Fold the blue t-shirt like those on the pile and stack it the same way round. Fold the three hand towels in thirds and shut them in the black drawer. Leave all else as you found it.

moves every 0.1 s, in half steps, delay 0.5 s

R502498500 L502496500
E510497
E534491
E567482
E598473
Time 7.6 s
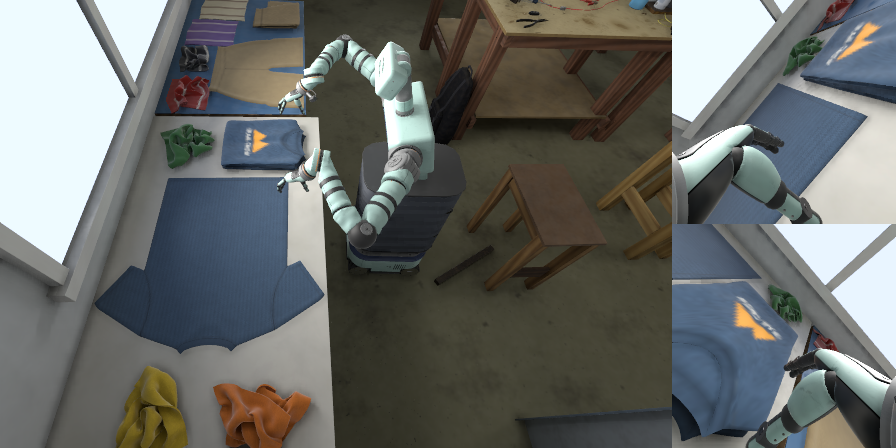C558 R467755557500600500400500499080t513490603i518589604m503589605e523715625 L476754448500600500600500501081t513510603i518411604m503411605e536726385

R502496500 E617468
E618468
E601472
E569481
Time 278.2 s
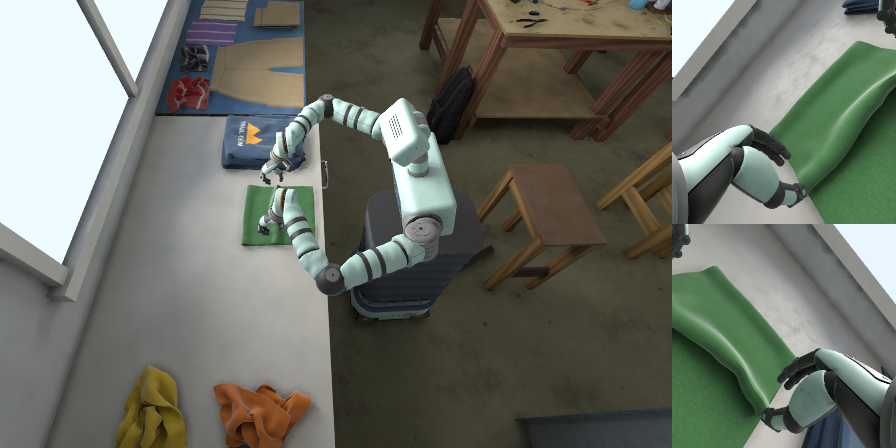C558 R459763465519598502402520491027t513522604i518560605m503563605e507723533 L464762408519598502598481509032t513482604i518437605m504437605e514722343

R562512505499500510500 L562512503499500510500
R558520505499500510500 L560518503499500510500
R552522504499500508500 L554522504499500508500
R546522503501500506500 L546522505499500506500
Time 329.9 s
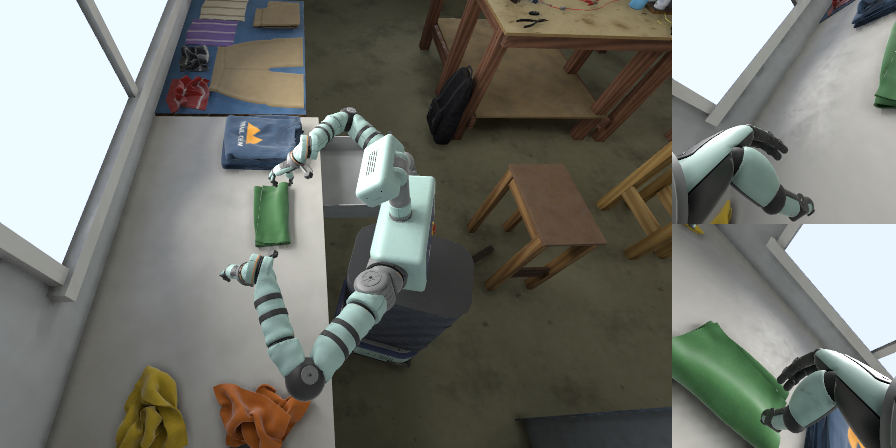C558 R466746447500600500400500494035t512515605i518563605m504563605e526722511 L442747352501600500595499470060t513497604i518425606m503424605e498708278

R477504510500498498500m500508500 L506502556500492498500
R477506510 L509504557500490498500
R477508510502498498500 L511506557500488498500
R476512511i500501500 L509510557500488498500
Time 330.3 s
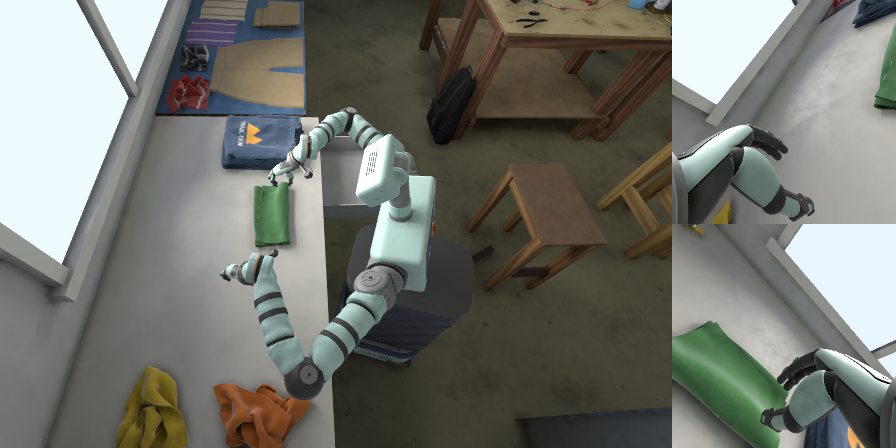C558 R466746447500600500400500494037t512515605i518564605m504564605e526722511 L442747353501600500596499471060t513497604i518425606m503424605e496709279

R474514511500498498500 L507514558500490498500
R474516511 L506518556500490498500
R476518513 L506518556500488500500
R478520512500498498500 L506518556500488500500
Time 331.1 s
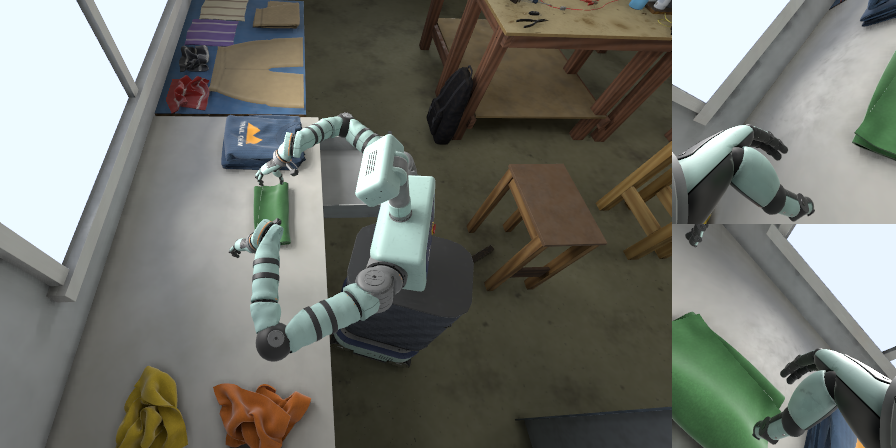C558 R455751452505600500400505492060t513503605i518576605m503576605e523727508 L444752378505600500599495486060t513497604i518425606m503424605e477713300

R473530509500498498500 L508528553502488498500
R477536508 L507532550500488498500
R481542508502500498500 L506534544500488498500
R489542504502500498500 L505536529502490498500
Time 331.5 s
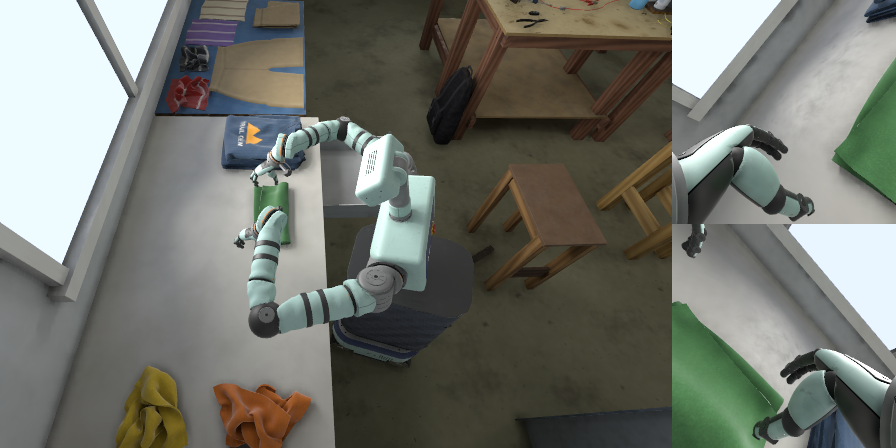C558 R448757455507600500401507491060t513503605i518576605m503576605e521731505 L446757392507600500600493497060t513497604i518425606m503424605e470714318

R494540501 L503538516502494498500
R498538500500498500500 L503540504502496500500
R502534500 L504538497
R502520500 L504522497
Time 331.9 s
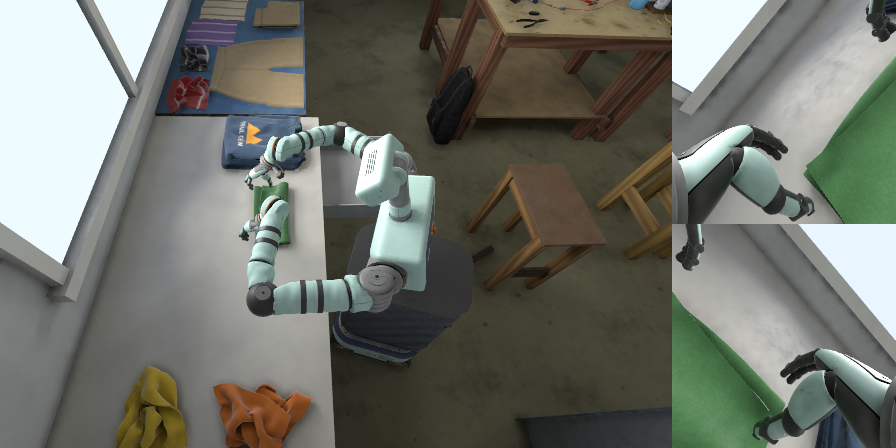C558 R442765457509600500401509489060t513503605i518576605m503576605e519736503 L447765403509600500599491507060t513497604i518425606m503424605e467717331

hold
hold
hold
hold
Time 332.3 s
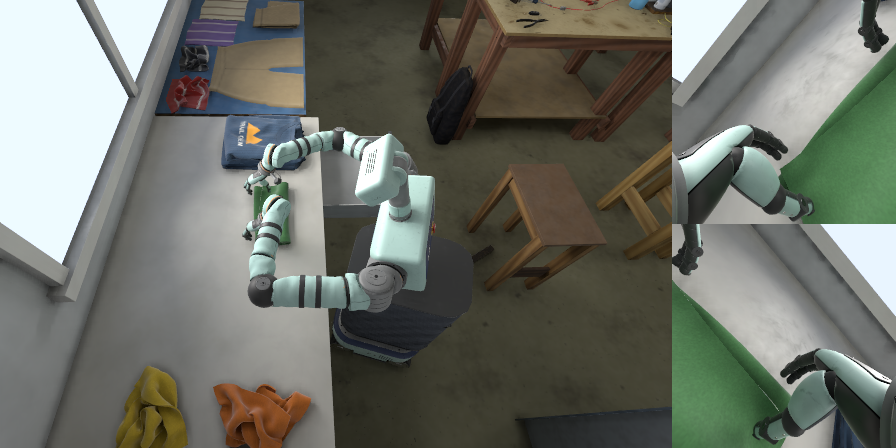C558 R441775458511599501401511488060t513503605i518576605m503576605e520741502 L447774406511599501599489512060t513497604i518425606m503424605e467722334

R502498498
R501498496 L500498500
hold
hold
Rt499501499 L502496498
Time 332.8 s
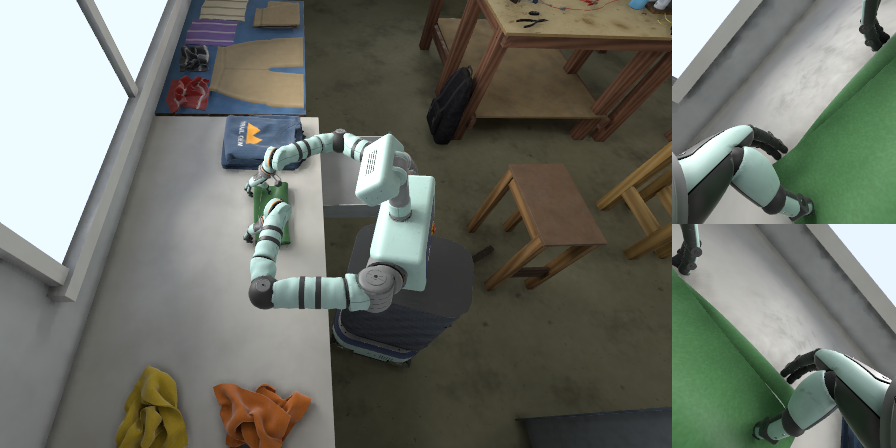C558 R441777458511599501401511488060t513503605i518576605m503576605e520741502 L447776406510599502599489511060t513497604i518425606m503424605e467723333

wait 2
R502498500 L502500500
R502502500 L502502500
R502504500t500500501 L502504500
R502504498 L504504499
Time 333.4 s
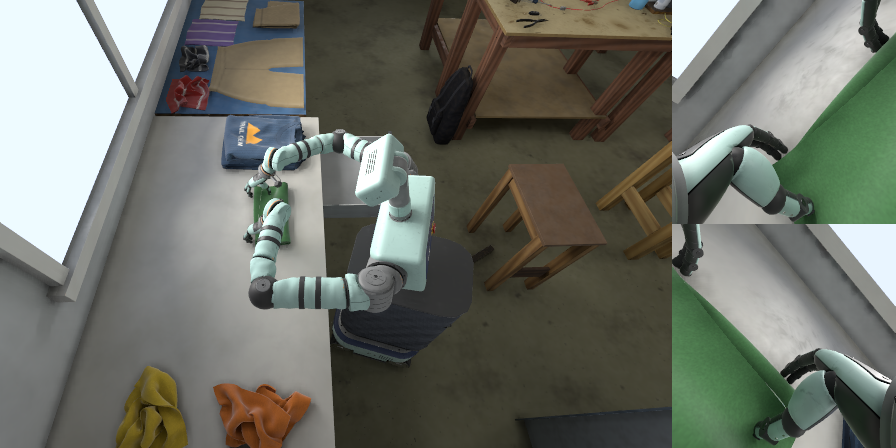C558 R441777458511599501401511488060t512503604i518576605m503576605e520742501 L447776406510599502599489511060t512497604i518425606m503424605e467723334

R504506499 L504504497
R504506499 L502504498
Rt501500500
L502502500
Rm500499500 L502504500
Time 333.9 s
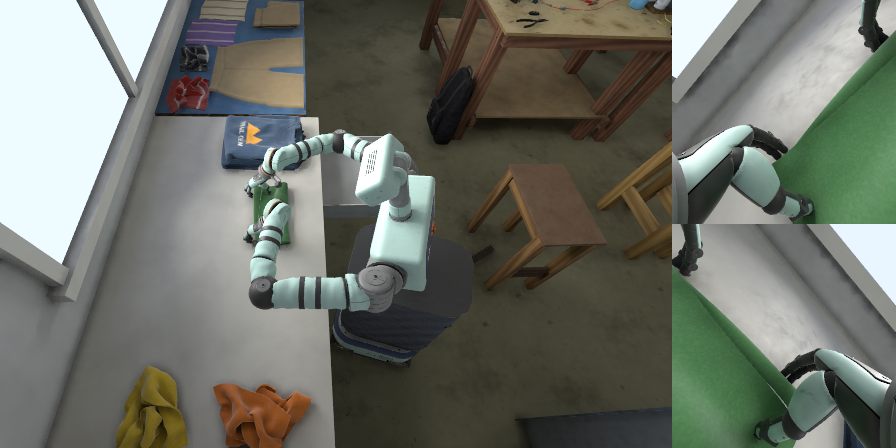C558 R441778458510599501401510489060t512503604i518576605m503576605e520742501 L447777406511599502599489511060t512497604i518425606m503424605e467724334

hold
hold
R498504498500500498500t501504500i500494500m500495500 L496504499500500498500t500494500i500504500m500505500
R487504498501500494500 L485502497501500492500
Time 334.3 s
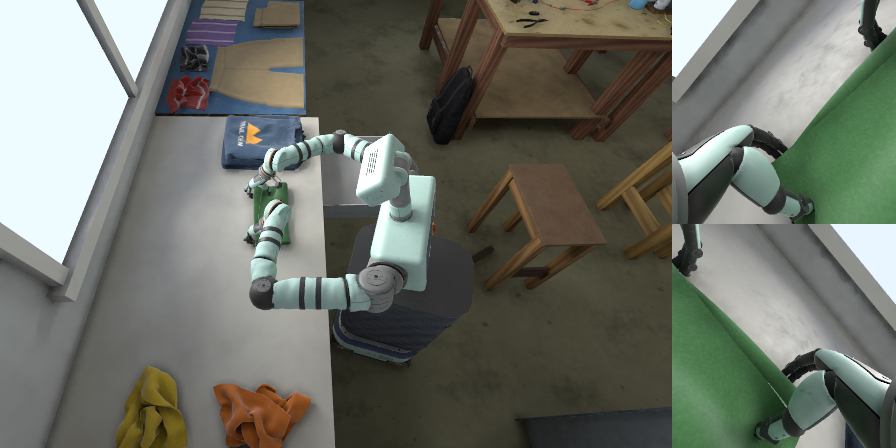C558 R441778458510599501401510489060t512503605i518576605m503576605e520742501 L447778406510599502599490511060t513497604i518425606m503424605e467724334

R481504497502500489500i500494500m500495500 L479502498502500487500i500504500m500505500
R481504497501500486500t500505500i500494500m500495500 L481504495502500487500t500494500i500504500m500505500
R486504499501500486500t500505500i500495501m500496501 L485504497501500486500t500495500i500505500m500505500
R489506498503500485500t500505500i500496501m500496501 L487504496501500486500t500495500i500505500m500505500
R492508499503500485500t500505500i500496501m500496501 L491506498501500486500t500495500i500504500m500504500
R494508499503500485500t500505500i500496500m500496500 L491506498501500486500t500495500i500504500m500504500
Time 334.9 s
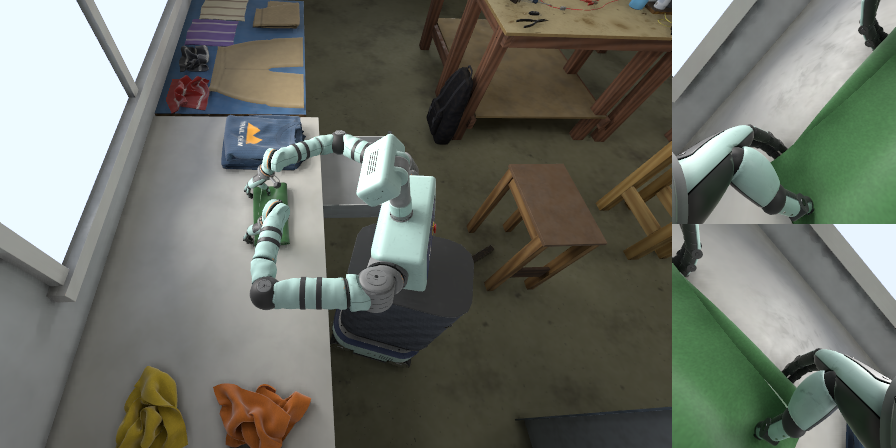C558 R440778458512599501401512489056t512503604i518571605m503572605e518742500 L446777406513599502599487511055t513495604i518428605m503428605e467725333

R494508499503500485500t500505500i500496500m500496500 L493506497501500486500t500495500i500503501m500504501
R496508499503500483500t500505500i500496500m500496501 L496506499501500484500t500495500i500502501m500503501
R496506499503500483500t500505500i500497501m500497501 L496506499501500484500t500495500i500502501m500503501
R496506501501500486500t500506500i500498501m500497501 L498506498501500486500t500495500i500503501m500504501
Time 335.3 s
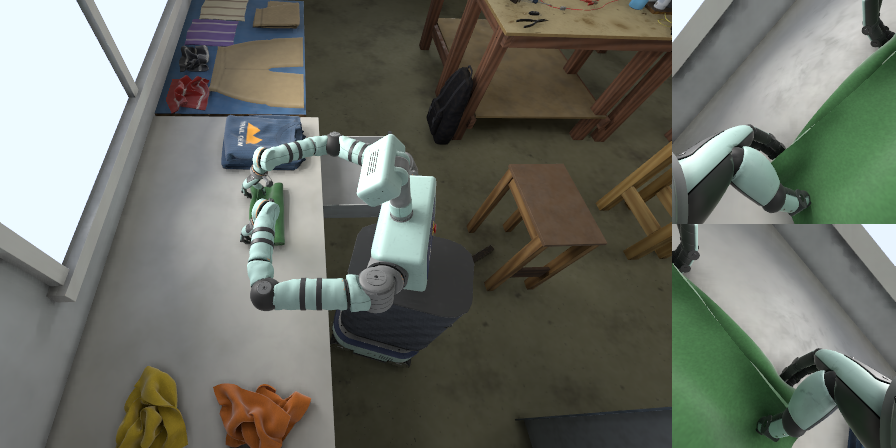C558 R436778457522597502403522489042t512508604i518561605m503564605e513739494 L443777406523597503597477511041t513490604i518438605m503436605e467725333

R500506500502500487500t500506500i500498501m500497501 L500506498502500487500t500495500i500503501m500504501
R502504500t500506500i500497501 L502504500t500495500i500504501m500504501
Rt500507500i500497501m500498502 Lt500495500i500504500m500504500
Rt500507499i500496500m500497501 Lt500494500i500505500m500504500
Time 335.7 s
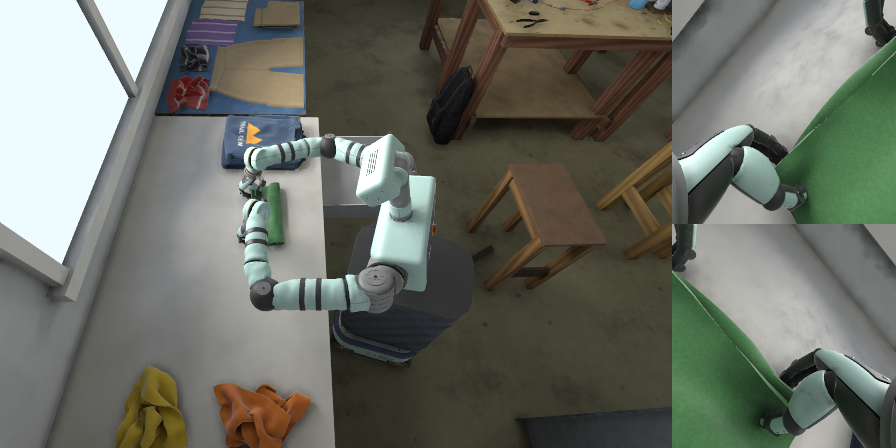C558 R434778457534594503407534489029t513513605i518553604m504556604e507736487 L440777406534594504593466511029t513485604i518445605m503442605e467726334

Rt500508500i500495500m500497501 Lt500493500i500505500m500504500
Rt500506500i500495500m500496501 L502500500t500492499i500505500m500504500
Rt500503499i500494499m500495500 Lt500491499i500506499m500504500
R504502501i500493498m500494500 Lt500496499i500506498m500505500
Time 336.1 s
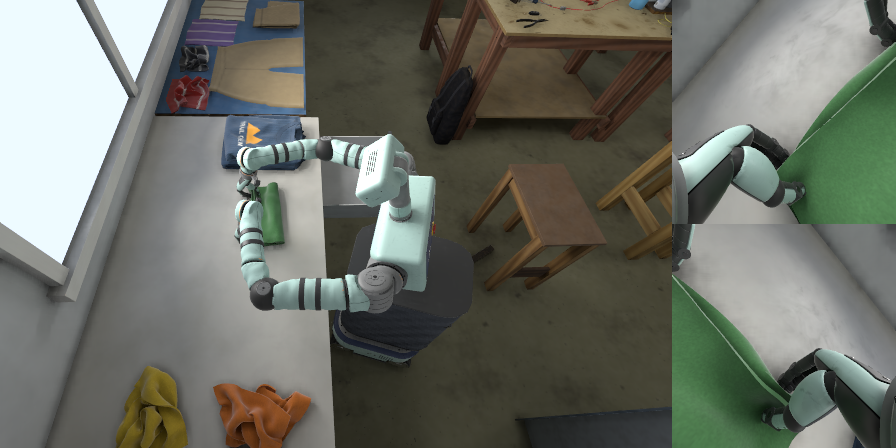C558 R433778457540591504409541490019t512517605i517548605m504551604e505735484 L440778405540591505591459510018t513481605i518451605m504449605e467727334

Rt501504499m500494499 Li500506498m500505500
Rm500494499 L504500499i500501500m500506500
Rt501508499i500498499m500499499 Lm500506500
Rt502522495i498489495m500495497 Lt500493499i499501499m500502499
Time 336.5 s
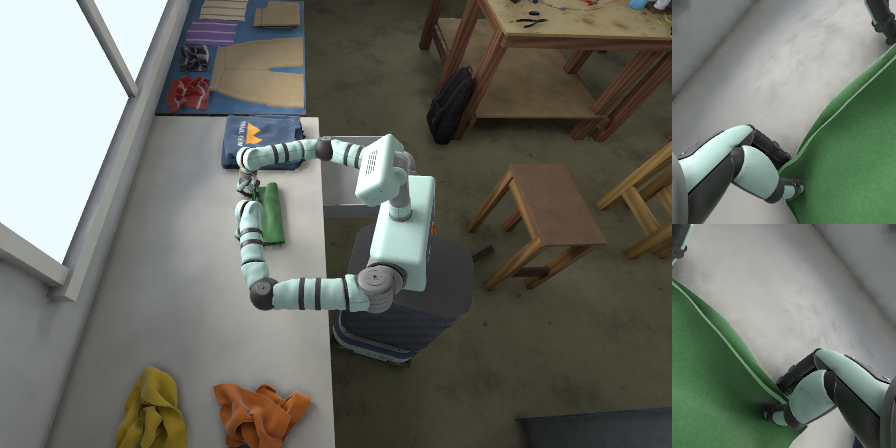C558 R433779457540591504409541490014t512519606i518544606m504547606e506735484 L440778405540591505591459510012t513478605i518455606m504453605e467727334

Rt504535488i497482490m501491495 Lt501480495i499510496m500505497
R504502501t505542482i496479487m501489494 L504502499t503467488i498519491m501508494
R504504501i495481488m500490494 L502504500t505459480i497524486m501512492
Ri496479486m499490494 Li497522487m501510494
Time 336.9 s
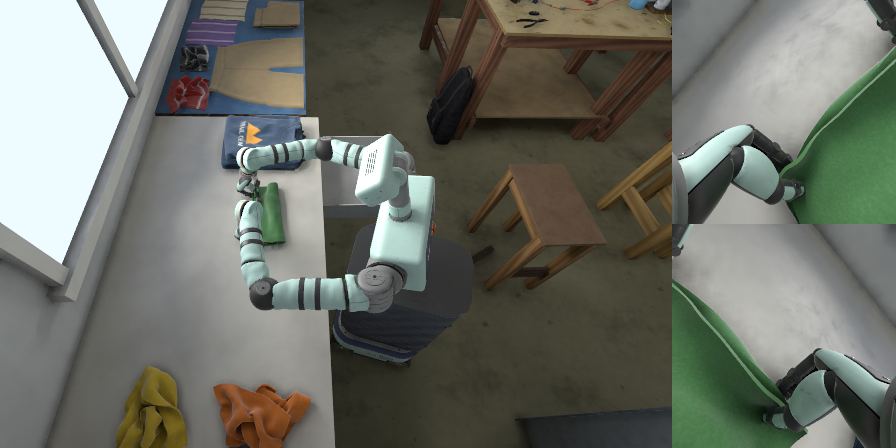C558 R433779457541591504409541490012t512516605i518540605m504541605e506735484 L440778405541591505591459510011t513480605i518457606m503457606e467727334

Rt506541481m501489494
Rm501488494 Lm501510494
Rt506541481 Lt505460480i497522487m502511494
Rm502488493 L502504500
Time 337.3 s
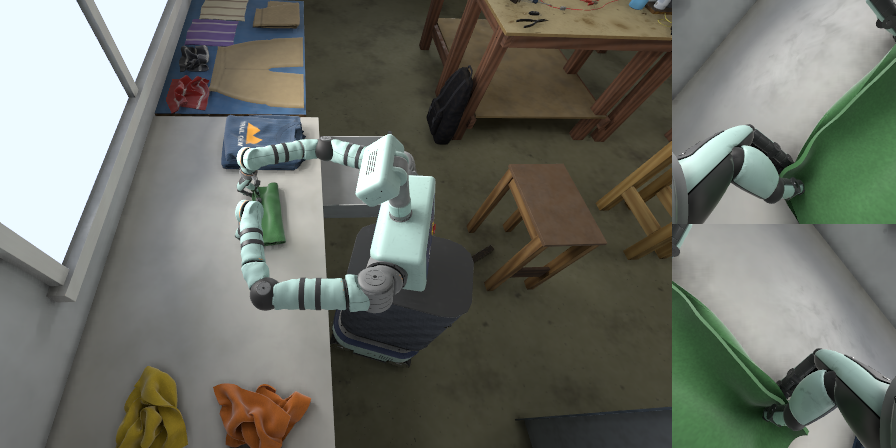C558 R434779457541591504409541490006t512520605i518537604m505539604e506735484 L440778405541591505591459510005t512478605i518461604m504460604e467727334

Rt506542480 Lm502512494
Lt506459480i497522486
Rm502488493 Lm502512494
R504496501 L504496499
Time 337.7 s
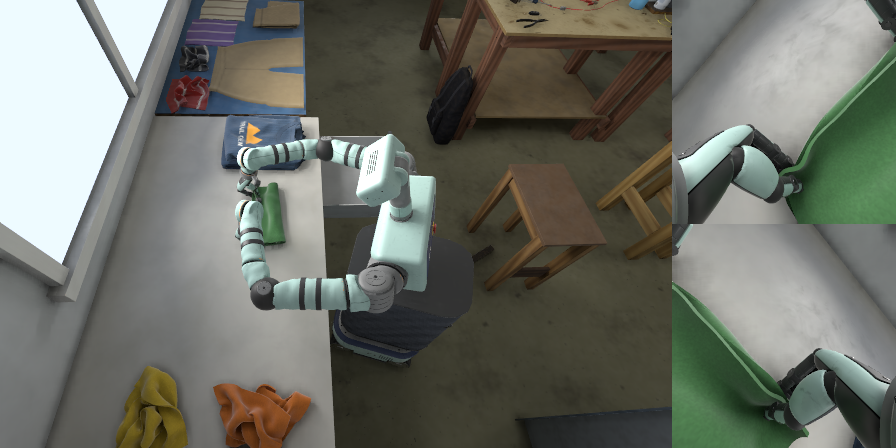C558 R434779457541591504409541490005t512520605i518537604m503539605e506735484 L440778405541591505591459510003t512477605i517461604m503460604e467727334

R504484501 L504486499
R504474501 L504476499
R506466501 L506468499t506458479i496522486
R510462500499500504500 L510464498499500504500m502512493
R512462498499500508500 L512462498499500508500
R514464499500500510500 L512464500498502511500
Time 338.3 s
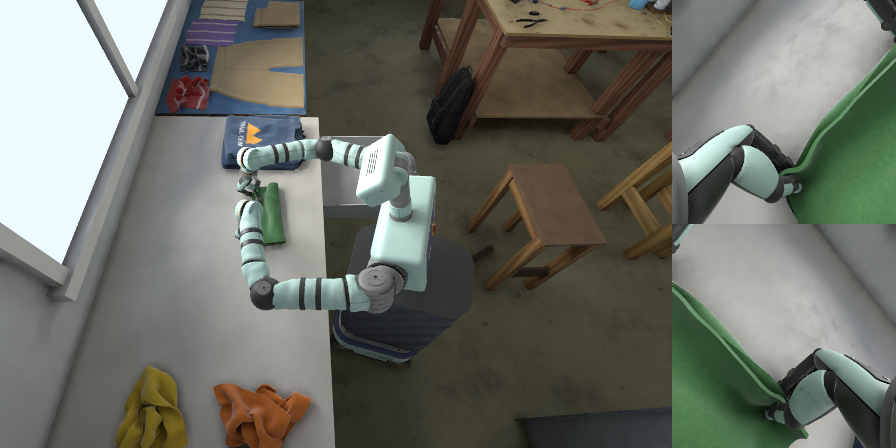C558 R434778457541591504409541490005t512520605i518538604m503539605e506734484 L440777405541591505590459510003t512477605i517462604m503462605e467726334

R514466501498498513500 L514468501498502513500m502513493
R516468501498500513500m502487492 L517468503498500513500
R518470501498500511500 L516468501498500511500
R516472501498500511500 L516470501498500511500
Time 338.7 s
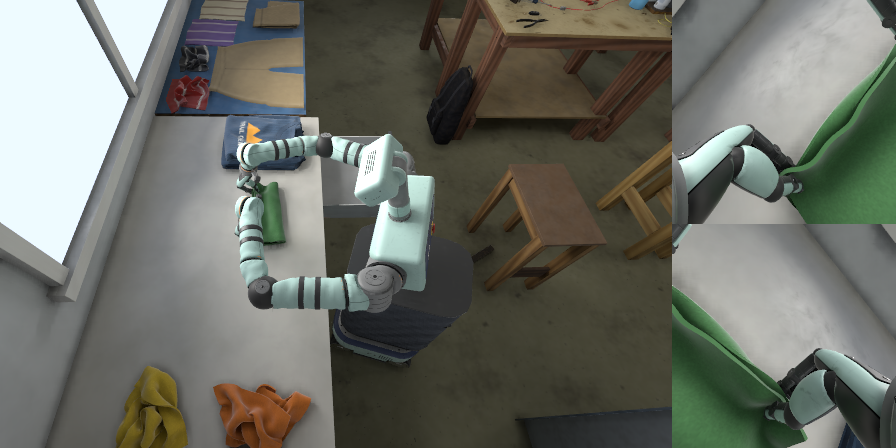C558 R435771457539592504408539490005t512521605i518538604m503539605e507732487 L441771405539592505592461511003t512477605i518462604m503461605e467721333

R516476501498500511500 L514474501498500511500
R513484502 L508484499m502513492
hold
hold
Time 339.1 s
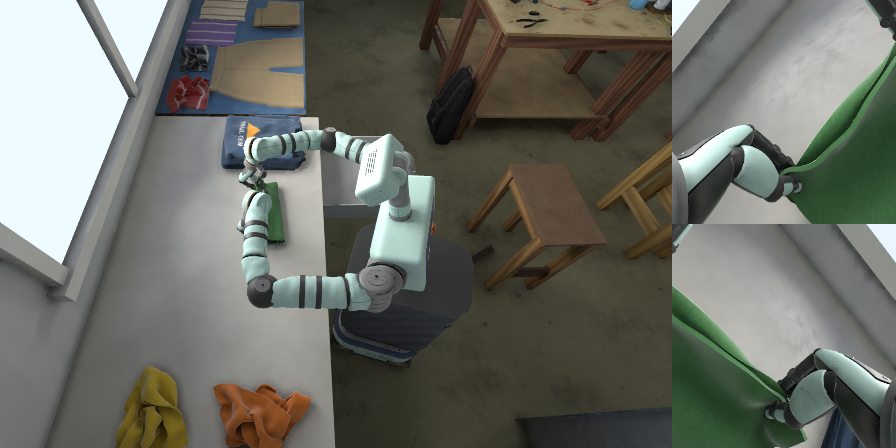C558 R437765457530595504405530489005t512521605i518538604m503539605e511730494 L444764406530595503595470510003t512477605i518462604m503461605e467715332

hold
hold
R510478498500502502500 L516480501501502504500t506458479
R518460499499506506500 L527462503501504506500
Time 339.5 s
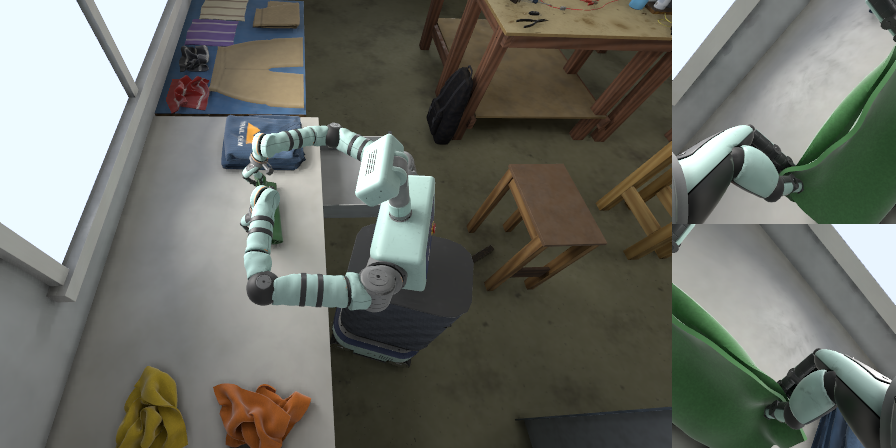C558 R440761458524597503404524489005t512521605i518538604m503540606e513730497 L446760406524597502596476511003t512477605i518462604m503461606e468713333

R526454497499506508500 L531454502499506506500
R530454497499508506500 L531454500499508506500
R532456496499508506500 L526456499499508508500
R534458496501508506500 L522458498499508508500
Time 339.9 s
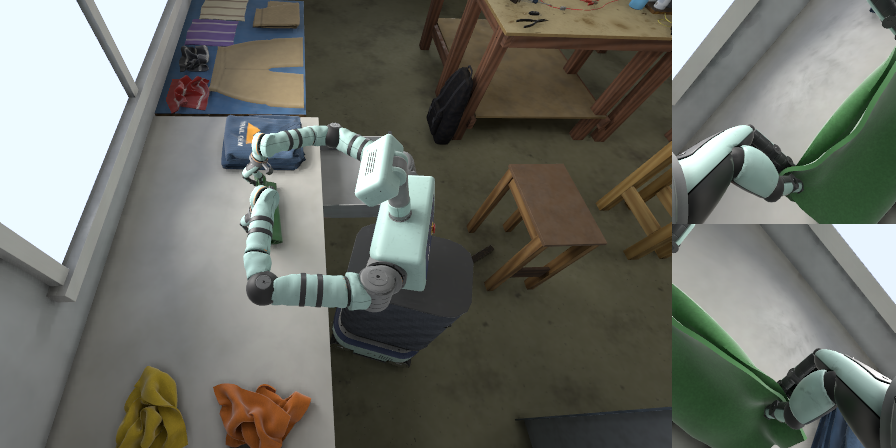C558 R440761458524597503404524489005t512521605i518538604m503540606e513729497 L446760406524597502596476510003t512477605i518462604m503461606e468711332

R538466495501512506500 L518464497499510506500e502494498
R541472492499514506500 L511472496501514506500e501502492
R543476492499520504500 L505480495501520506500t505458479e499510486
R547480489501526504500 L503482493501526504500e499516482
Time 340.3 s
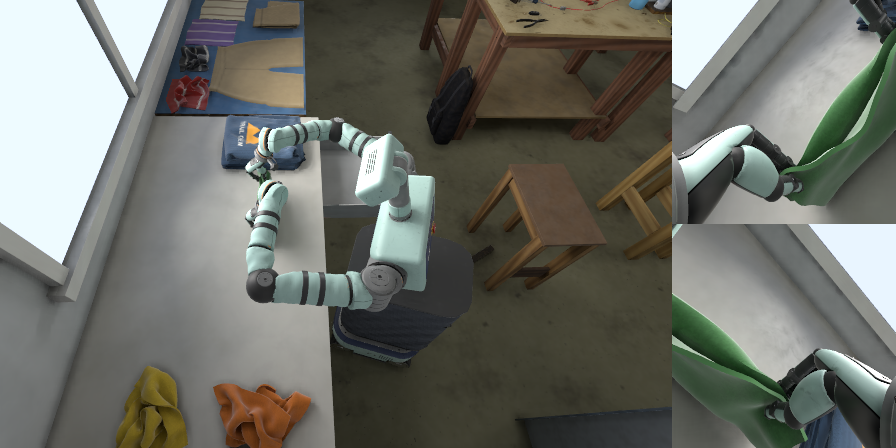C558 R444752457519598501402519494005t512522605i518538604m503540606e516725501 L451752406520598502598480506002t512477605i518462604m503461606e469706332

R548482487503528504500 L502484491501528504500e498520480
R550482483500528502500 L500486490501528504500e498526478
R551484480500526502500 L498486490501526504500
R551488480500526502500 L500488490501526504500
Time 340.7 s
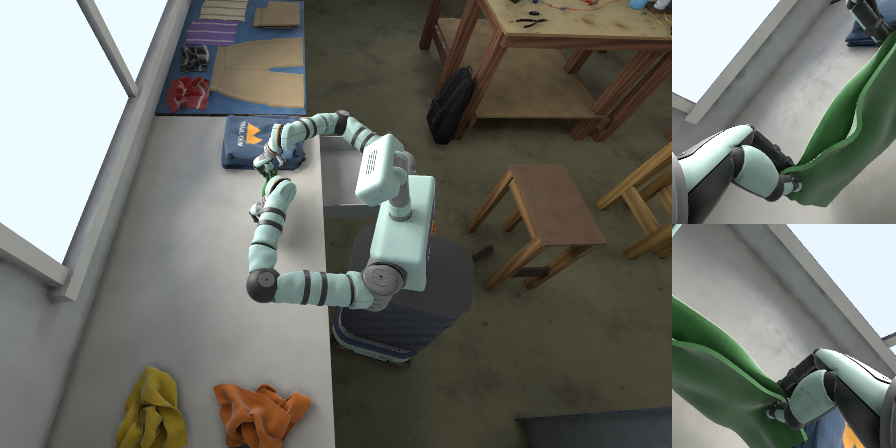C558 R452745456514599500401514502005t511522605i518539604m503540606e520720505 L455745406514599500599486498002t513476605i518462604m503461606e469702330

R551492478500526502500 L498490490500524502500
R549492479500524502500 L496492489502524502500
R547492479500522500500 L494494489503522504500
R543494480500518500500 L494496491501518504500
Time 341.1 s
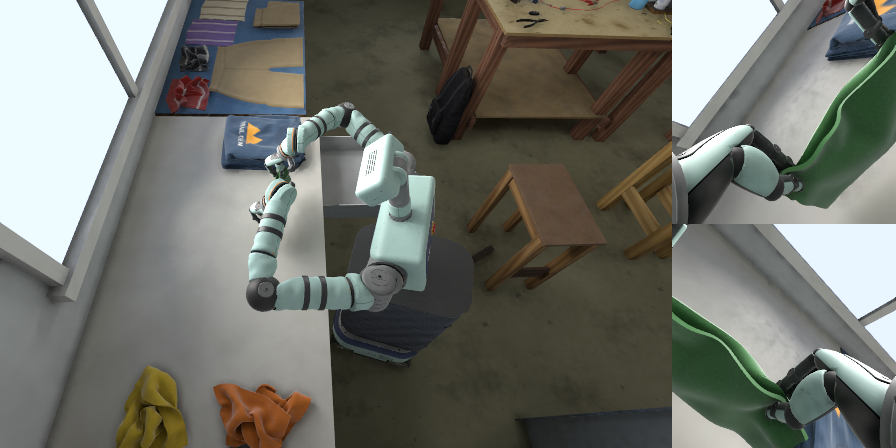C558 R463742453510600498404510525005t510522605i518538604m503540606e524710508 L454741404510599498596490475002t513476605i518462604m503461606e469706324

R528494487502510500500i496478486 L499498494500512502500
hold
hold
hold
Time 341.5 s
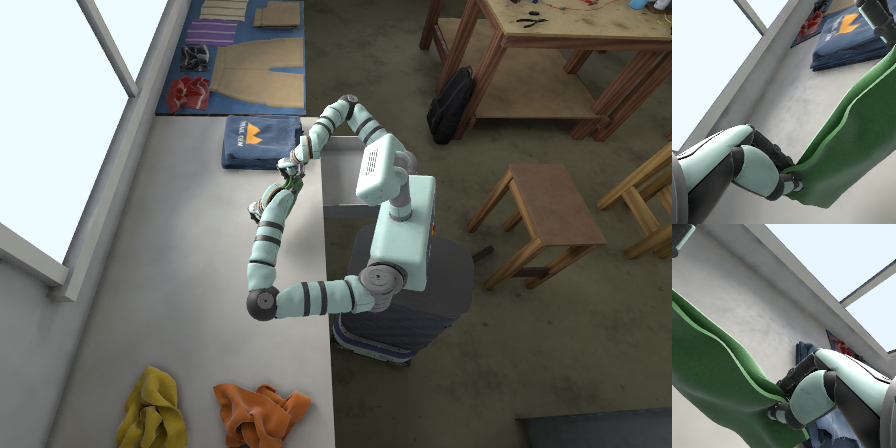C558 R473741449507600497409507540004t509522605i518538604m503540606e525704507 L453740402508600497591492460002t514476605i518461604m503461606e470710321

L502496500
hold
B500500497
B500500490
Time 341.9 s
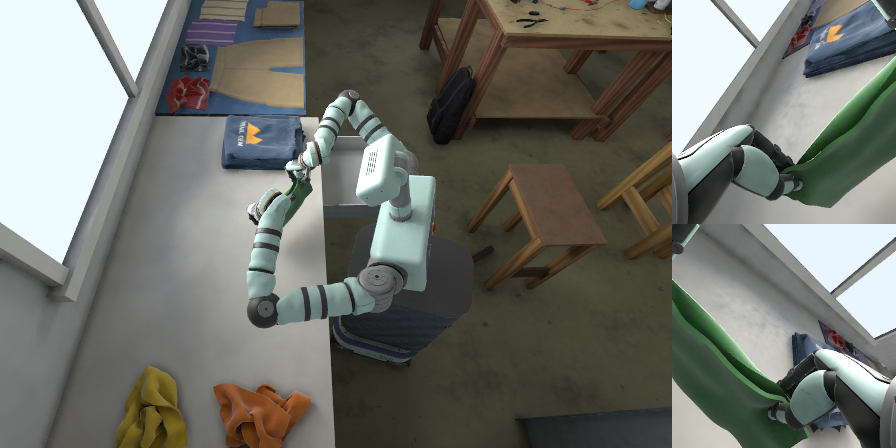C558 R478740446506600497413507548004t509522604i518538604m503540606e525698505 L452740401506600497587494451002t514476605i518461604m503461606e470712318

B500500481
Rt509541481 B501499471
B501499461
B501499452
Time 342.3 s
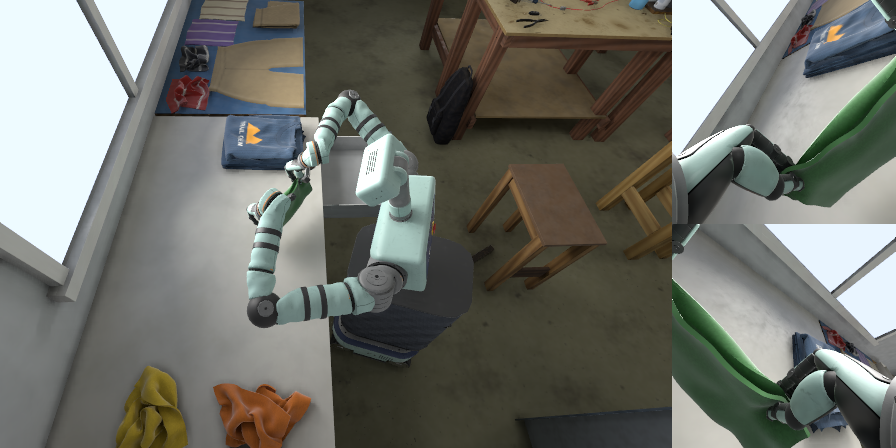C558 R478740446507600497413507548004t509522604i518538604m503540606e525698505 L452740401506600497587493451002t514476605i518461604m503461606e470712318

B501498444
Rm502485491 B501498438
B501499432
B501498427
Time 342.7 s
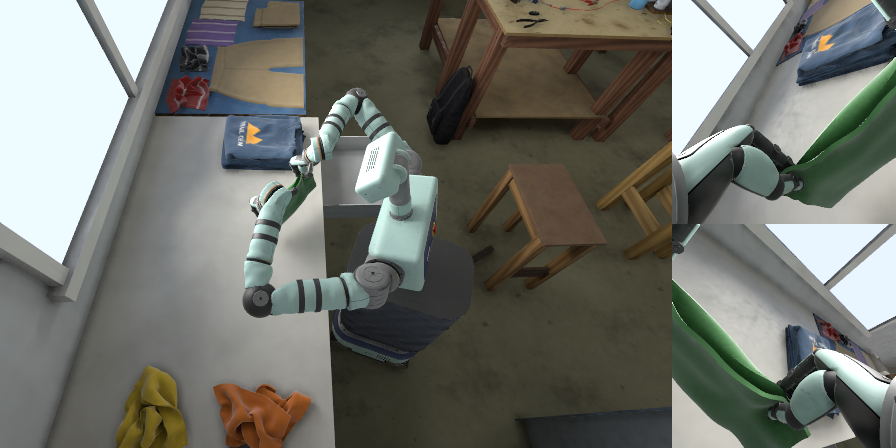C558 R483740454506600497416507554004t508522605i518538604m503540606e532698509 L454740411506600497584494445002t514476605i518461604m503461606e466712325

B501498423
B501498421
B501498420
B501498421
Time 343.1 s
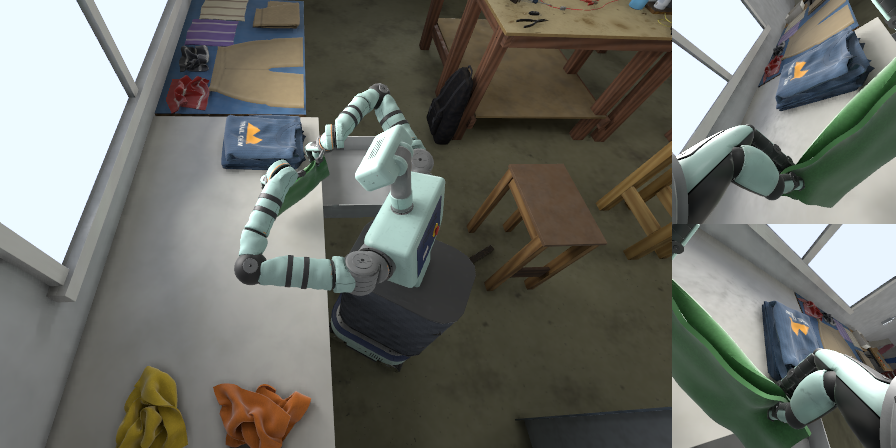C558 R496740472506600495427507568004t507522605i518538604m503541606e553698517 L460740435505600496573493432002t515476605i518461604m503461606e457712346

B501498423
B501498426
B501498430
Rt512540481 B501498435
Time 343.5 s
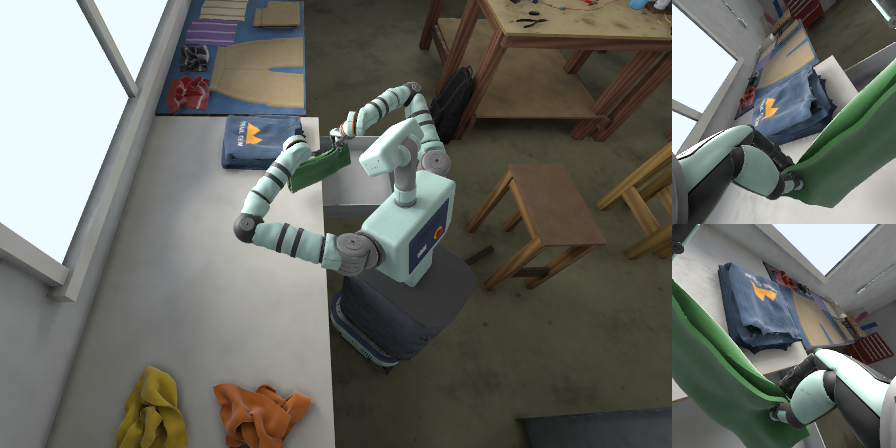C558 R519740492504600494445507583004t506523604i518537604m503541606e583698522 L474740464504600495555493416002t515475605i518461604m503461606e451712378

R501498498500502500500 B501499441
B501499449
B500499458
B500499466
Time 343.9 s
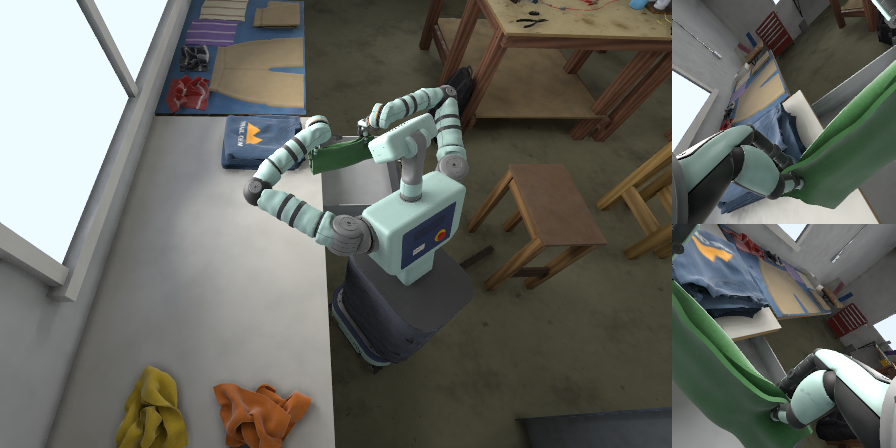C558 R545740505503600493466507594003t505523604i518537604m503541606e615698519 L495740488503600494534493406001t516475605i518461604m503461606e453712411

R500496496 B500499476
Lt502459479 B500500486
R499496497t513540481
hold
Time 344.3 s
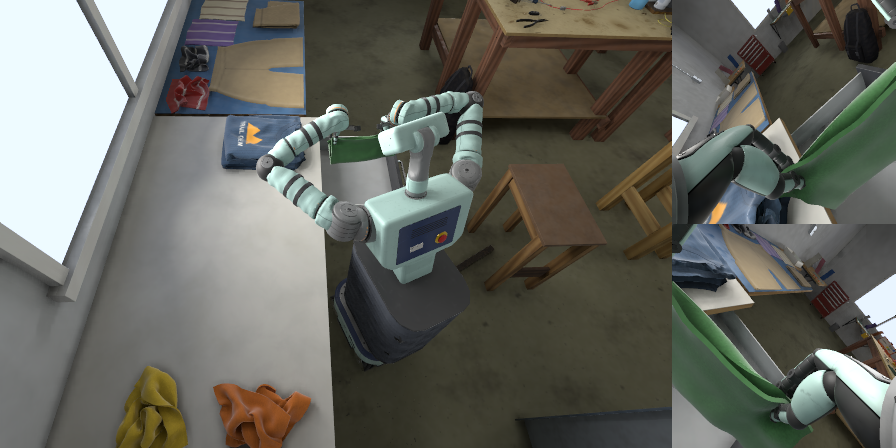C558 R565740511502600493483507598003t504523604i518536603m503541606e639698513 L514740503502600494517493402001t516475605i518461605m503462606e460712435

hold
hold
hold
R501510507 L498510508
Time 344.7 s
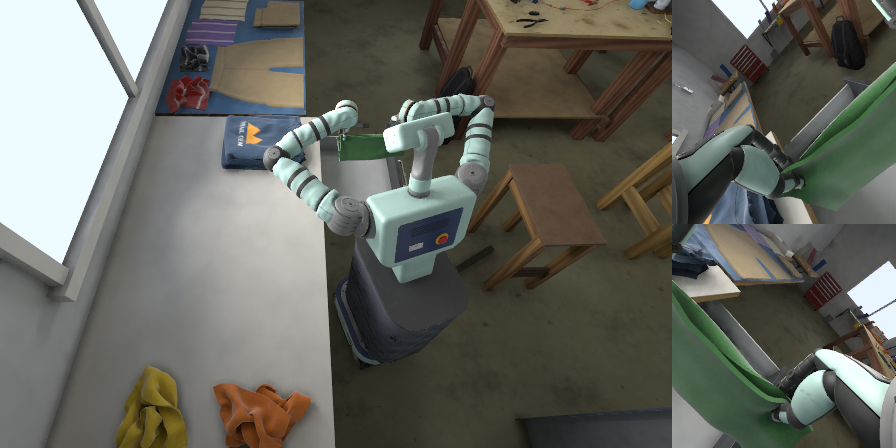C558 R574740512501600493490507599003t504523604i518536603m503541606e648698508 L522740508501600493511493401001t516475605i518461605m503462606e464712445

R500522515500502500500 L496522518499502502500
R496526518 L496528522
R496528518500502500500 L495528524501502503500
R499530517 L494530522
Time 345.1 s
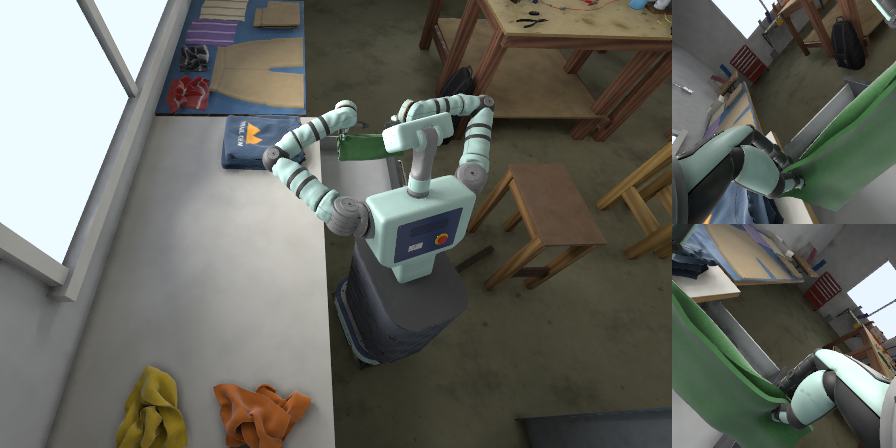C558 R573740512501600493490507599003t504523604i518536603m503541606e648698508 L521740507501600494511493401001t516475606i518461605m503462606e464712445

R499532517502502501500 L495532520501504503500
R498534519 L498534519
R498538519500502500500 L500536520499502502500
R498540519499504502500 L497540521499502502500
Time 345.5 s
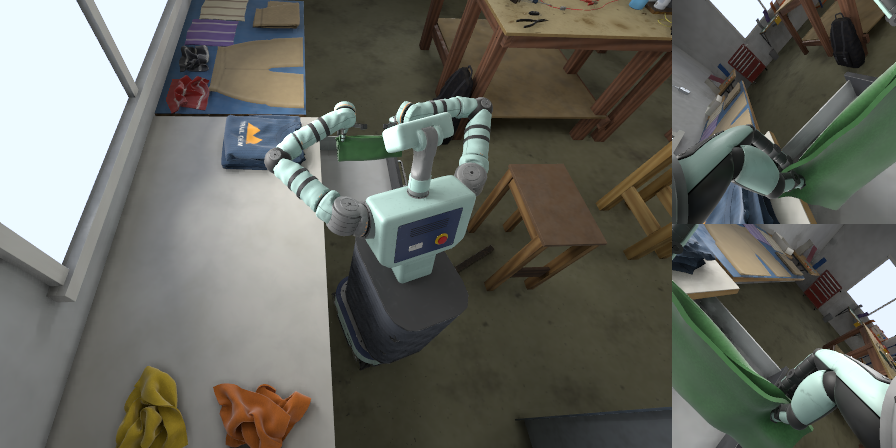C558 R572746516501600493491508599003t504523604i518536603m503541606e648703510 L520746513500600493510493401001t517475606i518461605m503462606e465717447

R500540520 L498542523501504503500
R499542517 L497542521
R499542517e498546504 L498544519501502503500
R501544518 L498546519500500504500
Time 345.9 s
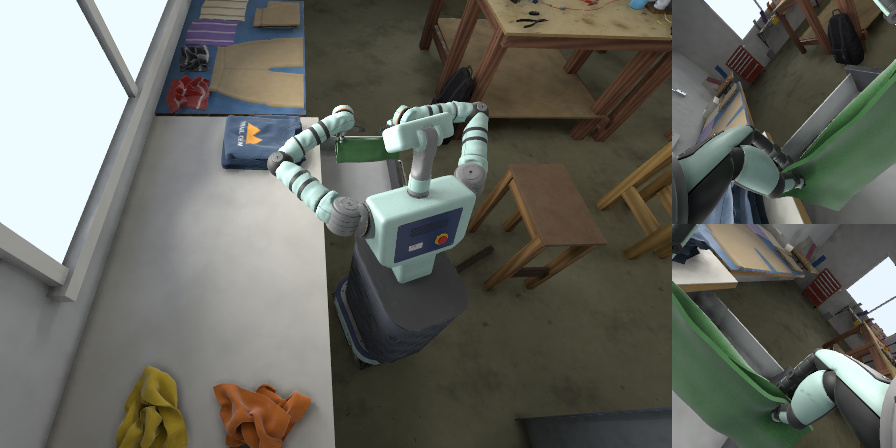C558 R572753520501600493492507599003t504523604i518536603m503541606e648708511 L520753517499600493508493401001t517475606i518461605m503462606e466721449

R501546518 L499546517500500504500
R499546517 L501546518502500505500
R499546517 L501548518502500505500
R500546520 L501548518500500504500
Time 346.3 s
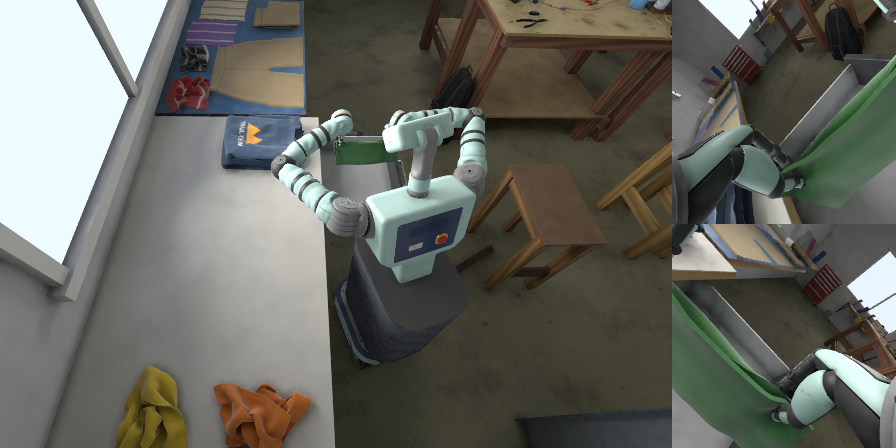C558 R571763525500600492493508599003t504523604i518536603m503541606e648715511 L519763522497600492506492400001t517475606i518460605m503462606e468728450

R499546522 L501546518500500504500
R499544522502500501500 L500544520503500503500
R501544522504500500500 L501544522
R500542524504500500500 L500542524506502501500
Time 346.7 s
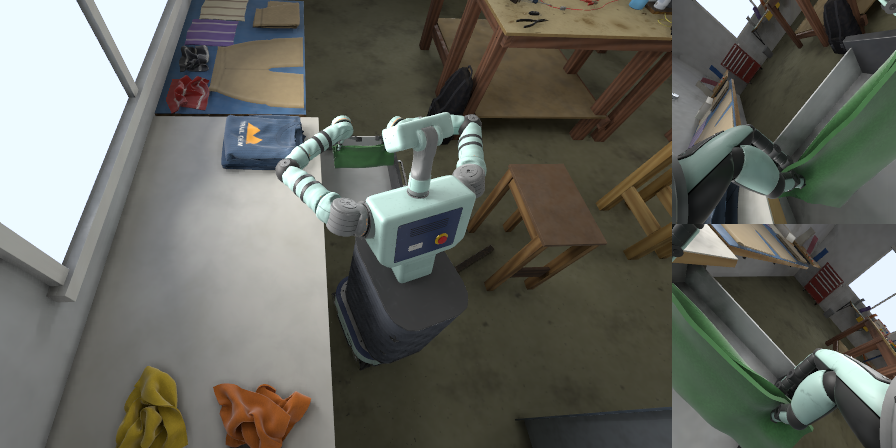C558 R571774529500600492493508599003t504523604i517536603m503541606e647724512 L519774527493599492507493400001t517475606i518460605m503462606e472734452

R498540528506500501500 L498538528506502501500
R498536532508500502500 L497534530508500502500
R499534535508500502500 L497534531511500501500
R499532535510500502500 L496530533511502501500
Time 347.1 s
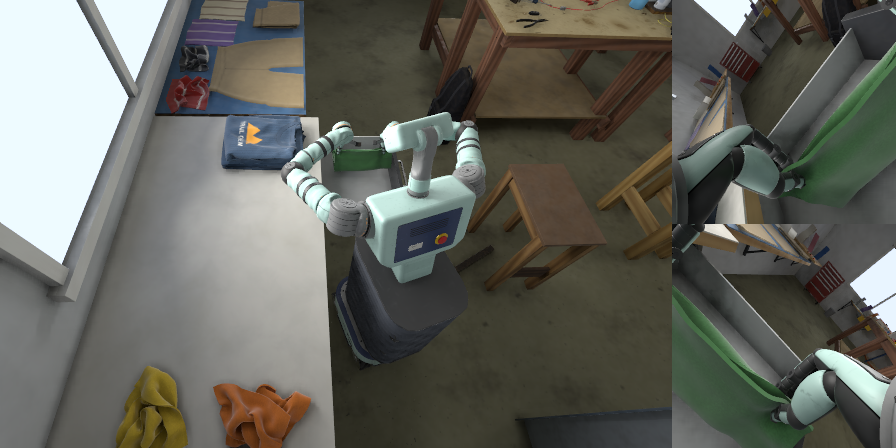C558 R571786535501600494493507600003t504523604i517536603m503541606e647733511 L519786532491599492507493400001t517475606i518460605m503462606e477742454

R497530534511500501500 L495526535511502501500
R497528534511500501500 L495526535511502501500
R499526535511500501500 L497526534511502501500
R500526533511500501500 L498524532513500501500
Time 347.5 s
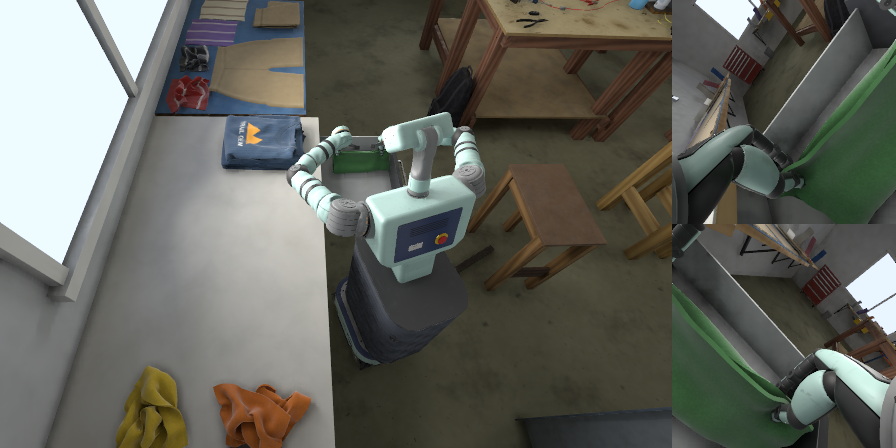C558 R570796543500600498494502600003t504523604i517536603m503541606e646739510 L518795540490599498507498400001t517474605i518460605m503461606e481747456

R499526530512500503500 L499524530513500501500
R498526528512500503500 L498524528511502501500
R499524526511500501500 L497522525511502501500
R497520525511500501500 L498520523511500501500
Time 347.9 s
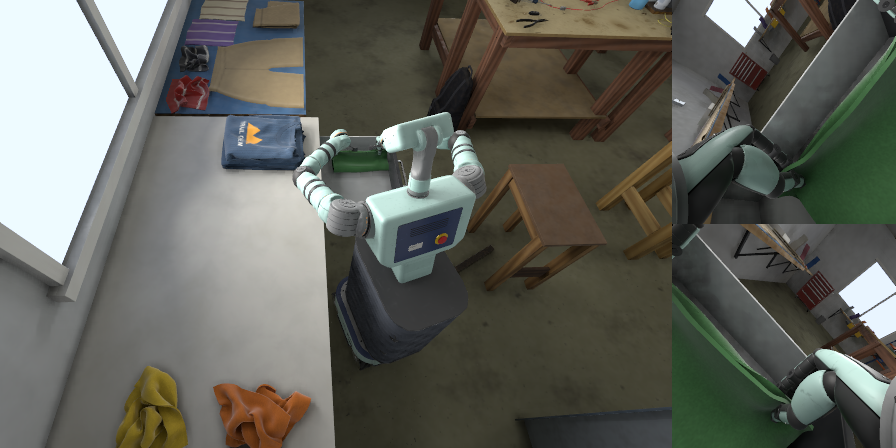C558 R570803551500600505494495600003t504523604i518536603m503541607e643744509 L518802548490599504505505400001t517474605i518460605m503461606e487750458

R497518521511500501500 L497518521511500501500
R499510513 L497508512
L497504505
hold
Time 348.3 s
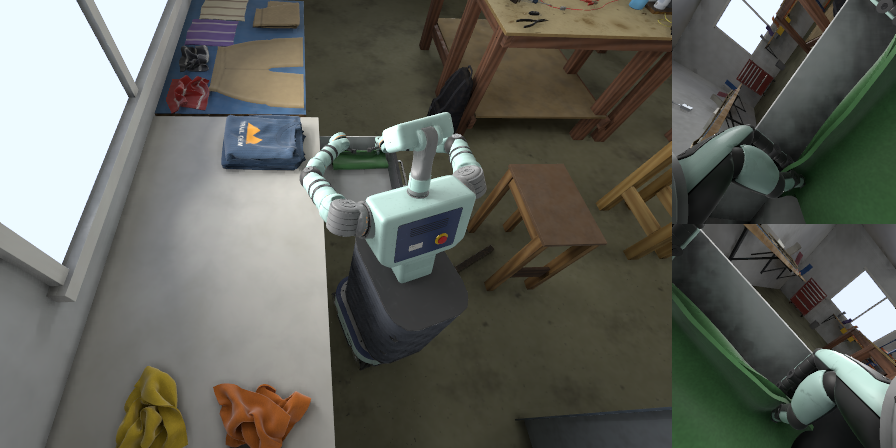C558 R570809557499599512494488599003t503523604i518536603m503542607e642747509 L518808554489599511504511401001t517474605i518460605m503461606e492752459

hold
R503502503499500502500 L498502499500500500500
R504502500502500501500 L497504497503500499500
R504498495 L497502492
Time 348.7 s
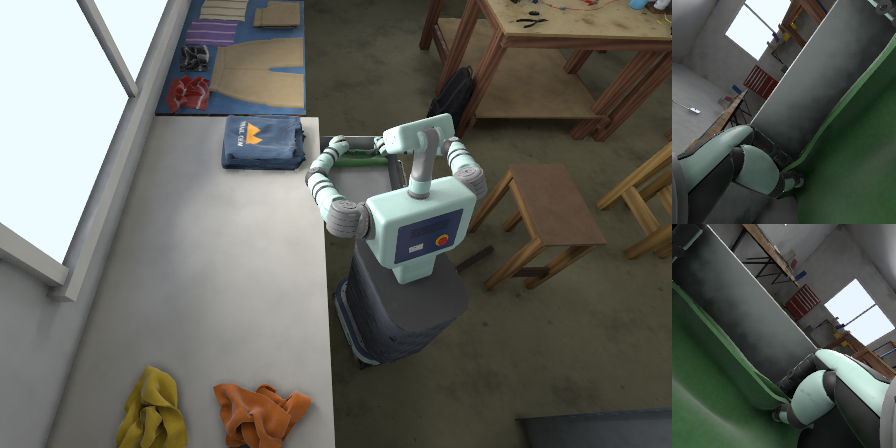C558 R569812560499598518494482598002t503523604i517536603m503541607e639750508 L517811557489598517504517402001t517474605i518460605m503463606e497754461

R503496493502500501500 L498498490503500499500
R503496493i496480487 L498498490
hold
hold
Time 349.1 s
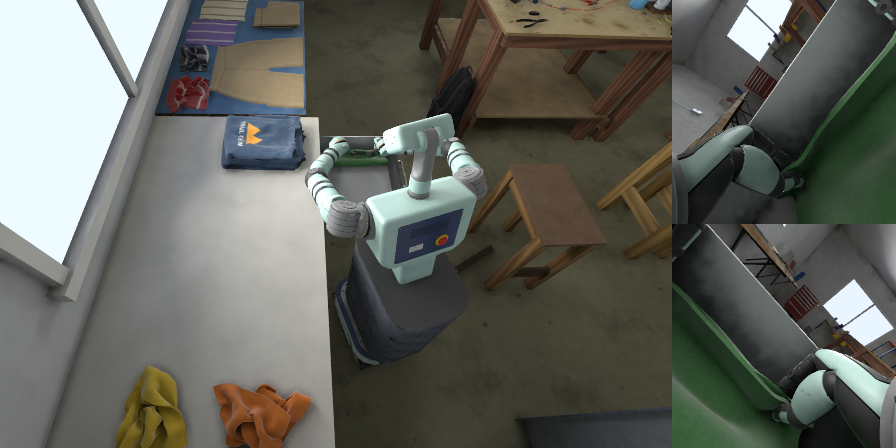C558 R569812560499598519494481598002t503524604i518536603m503541607e639750507 L517811557489598518504519402001t517474605i518460605m503462606e497754460

L497500497
L499496497
hold
hold
